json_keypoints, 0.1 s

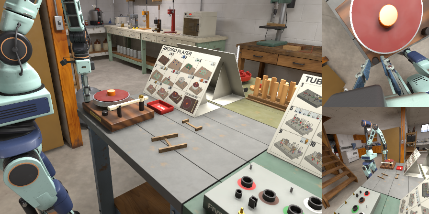R 306 139 76, 0 0 -100, -25 -97 0, 38. Base. Camera -61 -929 487, 56 73 -40, 79 -61 0
{"arm": {"points": [305.8, 138.8, 195.9, 312.9, 166.9, 75.9, 298.4, 111.2, 75.9]}, "base": [0.0, 0.0, 0.000]}

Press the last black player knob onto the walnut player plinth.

{"arm": {"points": [303.1, 138.5, 224.9, 310.9, 169.4, 104.9, 294.8, 107.9, 104.9]}, "base": [0.0, 0.2, 0.000]}
